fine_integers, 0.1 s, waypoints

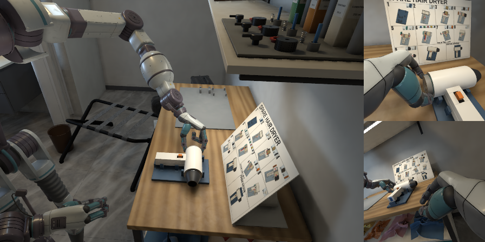R 383 3 67, 8 86 -50, 97 5 25, 6, tips 22 45 153, 30 71 155, 6 71 154. L 583 409 57, 19 -53 -83, -95 -32 -1, 33, tips 23 -21 153, 22 -93 154, 9 -55 79. Base. Camera 817 -338 728, -31 77 -56, 92 38 2
38339,336,6700,-14701,-17935,-11130,604,2162,4467,15318,2978,7123,15466,585,7100,15432,58312,40869,5731,22054,-15964,6836,3326,2318,-2065,15324,2151,-9318,15445,859,-5544,7861,0,0,0

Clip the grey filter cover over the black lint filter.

38397,318,6668,-14683,-17957,-11134,630,2167,4524,15259,2977,7149,15476,585,7129,15464,58290,40850,5723,22119,-15952,6757,3610,2391,-1844,15330,2153,-9586,15448,863,-5467,7920,-4,-13,1
